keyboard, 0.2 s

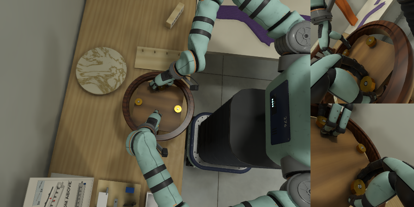R 41 856 291, 0 100 0, -98 0 -17, 34, tips 13 16 104, 20 63 105, 5 63 105. L 12 854 138, 0 100 -1, -31 -1 -95, 35, tips 13 -16 104, 20 -63 105, 5 -63 105. Base. Camera 1841, 2 97 25, 100 -2 0

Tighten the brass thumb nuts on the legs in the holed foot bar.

R> q5 L> q4
